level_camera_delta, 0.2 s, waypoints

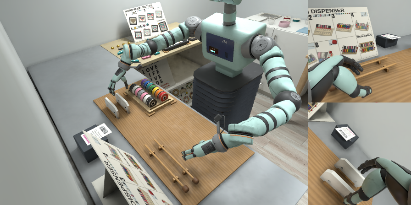R -212 577 848, 0 100 0, -80 0 -59, 68, tips 13 -1 105, 20 80 105, 6 79 105. L 100 623 481, -39 77 51, 80 0 60, 40, tips 12 -13 104, 20 -65 105, 5 -65 105. Base. Camera 704, -4 62 78, 100 6 0

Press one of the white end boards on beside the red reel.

R500501501500500500499i500500500m500500500 L500500500500500500501t500500500i500501500m500500500 B500500500
